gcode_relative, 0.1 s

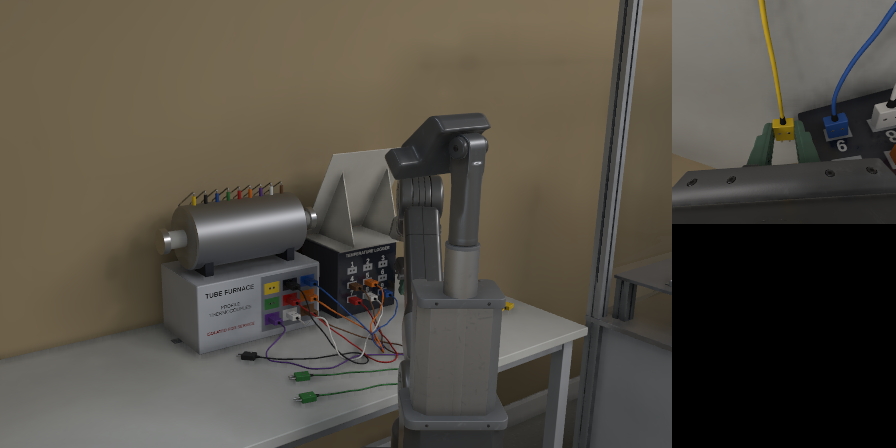R 784 -41 59, 48 15 -86, -30 95 0, 24. Base. Camera -1227 218 781, 97 -2 -25, -2 -100 1

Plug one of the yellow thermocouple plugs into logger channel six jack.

G91 G1 X-8.7 Y-1.4 Z24.3 A0.0 B0.0 C0.5 S0.0
